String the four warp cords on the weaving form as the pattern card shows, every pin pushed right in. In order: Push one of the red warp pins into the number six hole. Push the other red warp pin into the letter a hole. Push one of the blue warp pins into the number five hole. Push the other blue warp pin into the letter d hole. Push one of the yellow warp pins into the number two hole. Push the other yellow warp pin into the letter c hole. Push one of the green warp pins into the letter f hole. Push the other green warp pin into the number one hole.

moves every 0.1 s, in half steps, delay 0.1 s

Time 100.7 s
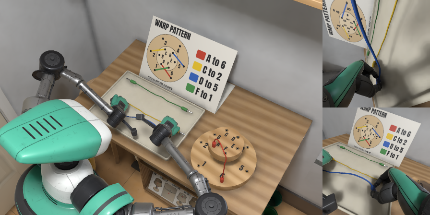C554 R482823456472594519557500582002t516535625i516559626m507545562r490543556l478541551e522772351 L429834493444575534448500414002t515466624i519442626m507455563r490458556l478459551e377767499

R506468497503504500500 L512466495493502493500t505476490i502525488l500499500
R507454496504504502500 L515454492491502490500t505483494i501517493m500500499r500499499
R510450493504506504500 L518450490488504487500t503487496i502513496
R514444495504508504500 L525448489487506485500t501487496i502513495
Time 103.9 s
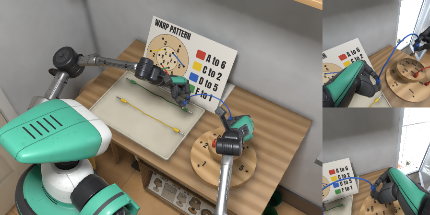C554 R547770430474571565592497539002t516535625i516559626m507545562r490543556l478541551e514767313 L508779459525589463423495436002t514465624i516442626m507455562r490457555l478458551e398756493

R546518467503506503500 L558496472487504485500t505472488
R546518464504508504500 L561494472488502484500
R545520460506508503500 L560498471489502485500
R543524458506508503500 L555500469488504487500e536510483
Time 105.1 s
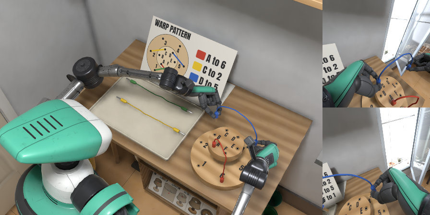C554 R566781413478566572596500529002t516535625i516559626m507545562r490543556l478541551e508771303 L534778445539574446419500441002t515466624i517442626m507455562r490457555l478458551e416762484

Li502514495
hold
R499502499 L501500499
R500510497 L506502495501500499500
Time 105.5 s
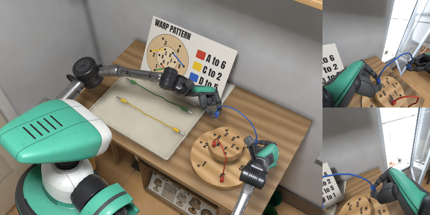C554 R566781414478566572596500529002t516535625i516559626m507545562r490543556l478541551e508771303 L534778445539574446419500441003t516466624i516442626m507455562r490457555l478458551e416762484

R500524497 L513504491
R502534496 L522504488
R502544493 L530506489503500500500
R502554490 L535508488
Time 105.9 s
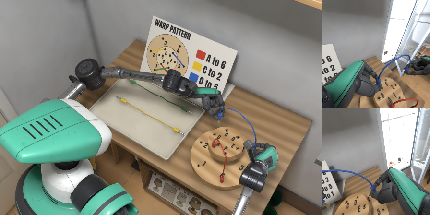C554 R566786413478566572596500529002t516535625i516559626m507545562r490543556l478541551e507772302 L538778443539575446419500441003t516466624i516442626m507455562r490457555l478458551e419762482

R502558490 L536510486504500499500
R502556493 L533512483
R499554496501500499500 L532514485504498499500
R497556497 L530516486
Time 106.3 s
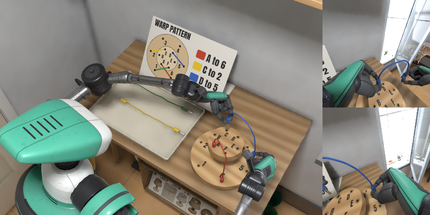C554 R567798411478566572596500529002t516535625i516559626m507545562r490543556l478541551e505773300 L545781440539576448419502442003t516466624i516442626m507455562r490457555l478458551e425763476

R497556500 L529516487504500499500t501487496
R496556501 L528518486e521498473
R496552501 L525520486503500500500
R497546500 L522518488e515492475
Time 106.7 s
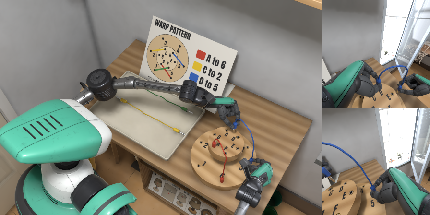C554 R566810411479565573596499529002t516535625i516559626m507545562r490543556l478541551e505774299 L551785438539577450419504442003t516466624i516442626m507455562r490457555l478458551e430763470

R499538499 L516518491
R499526499 L513512494501498499500
R499518499 L507510496
hold
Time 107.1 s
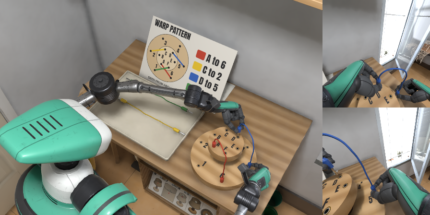C554 R566818411479565573596499529002t516535625i516559626m507545562r490543556l478541551e505775300 L555789436539578451419504441003t516466624i516442626m507455562r490457555l478458551e433763466

hold
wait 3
L499498501
hold
hold
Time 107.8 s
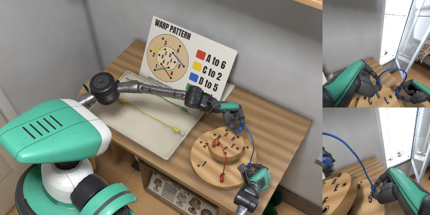C554 R566818411479565573596499529002t516535625i516559626m507545562r490543556l478541551e505775300 L555789436540578451419504441003t516466624i516442626m507455562r490457555l478458551e433763466

L499498499
hold
Lt501485495i502516495m500500501
L500500500t501484494i502517494
L500502497t502483494
L500506497i503517493
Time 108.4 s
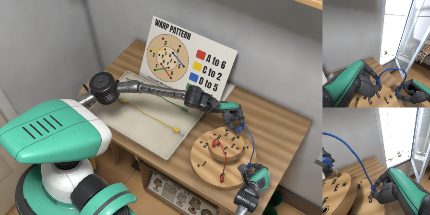C554 R566818411479565573596499529002t516535625i516559626m507545562r490543556l478541551e505775300 L555789436540578451419504441002t515466624i516442626m507455563r490457555l478458551e433763466

L500508497
L499508499
L499508499
L500508500
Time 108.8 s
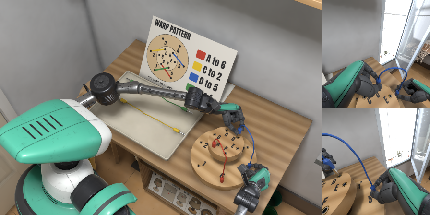C554 R566818411479565573596499529002t516535625i516559626m507545562r490543556l478541551e505775300 L555790435540578451419504441002t516466624i516442626m507455563r490457555l478458551e433764466

L500510500
L500510500
L500510500
L500508500
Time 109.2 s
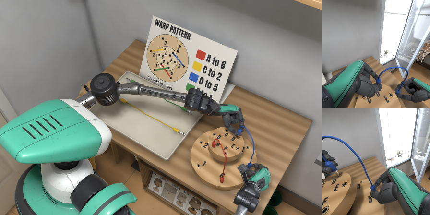C554 R566818411479565573596499529002t516535625i516559626m507545562r490543556l478541551e505775300 L555792435540578451419504441002t516466624i516442626m507455563r490457555l478458551e434765466

hold
hold
hold
L500502500t502481493i504519492
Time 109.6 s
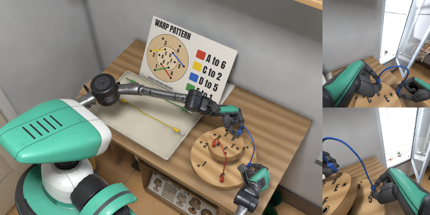C554 R566818411479565573596499529002t516535625i516559626m507545562r490543556l478541551e505775300 L555794435540578451419504441002t516466624i516442626m507455563r490457555l478458551e434765466

L500504500i504520492
L500506500
L501508499t501479492i500522490
L501512499t501475490i500526488
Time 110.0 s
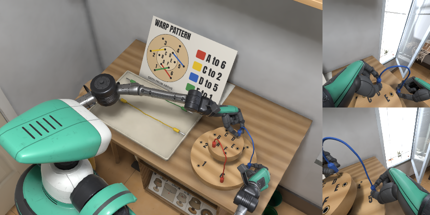C554 R566818411479565573596499529002t516535625i516559626m507545562r490543556l478541551e505775300 L555794435540578451419504441002t517465624i521442626m507455563r490457555l478458551e434766466

L501514501t502471487i500530484
L501518501t503468485i502533482
L501516501t505465482i506536479
L500516500t506461479i508539476
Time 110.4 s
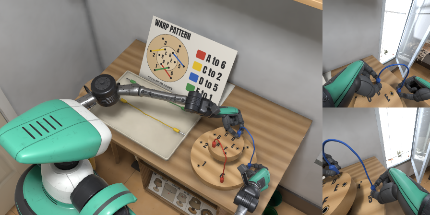C554 R566818411479565573596499529002t516535625i516559626m507545562r490543556l478541551e505775300 L555796435540577451419505441001t516465624i516442626m507455563r490457555l478458551e434767466

L499518499
L499522499t504462479
Rt502515495 L499524501
L499522501
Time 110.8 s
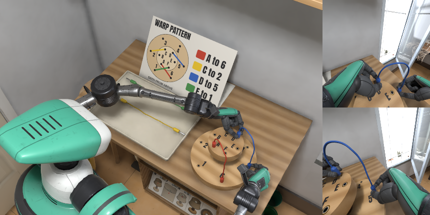C554 R566818411479565573596499529002t516535625i516559626m507545562r490543556l478541551e505775300 L555798435540577451419505441001t517464624i516442626m507455563r490457555l478458551e433768467

L499518501
L499516501
hold
L499516501
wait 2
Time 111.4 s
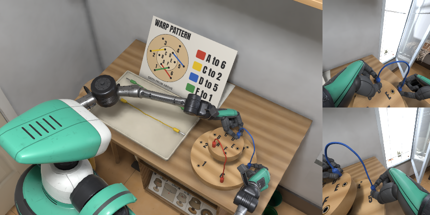C554 R566818411479565573596499529002t516535625i516559626m507545562r490543556l478541551e505775300 L555799435541577451419505441000t517464623i516441626m507455563r490457555l478458551e433769467

L500512500
L500508500t503464480
L499504501
L499502501
L499498501
L499496501e500490500
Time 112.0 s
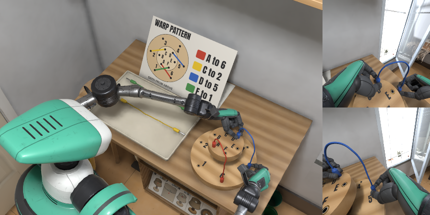C554 R566818411479565573596499529002t516535625i516559626m507545562r490543556l478541551e505775300 L555799435540578451419505441001t517464623i516442626m507455563r490457555l478458551e433768467

hold
hold
Lt502469485i507535481m500500499
Lt502470486i507534482
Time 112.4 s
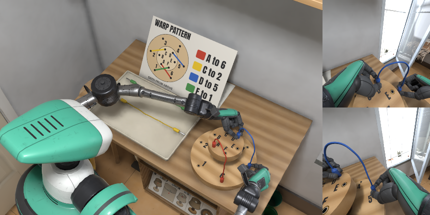C554 R566818411479565573596499529002t516535625i516559626m507545562r490543556l478541551e505775300 L555799435540578451419504441001t516464623i516442626m507455563r490457555l478458551e433767467

Lt502475490i505528487
Lt501491497i502510497m500500501
Lt500500499i499499500
Lt500500499i499499500
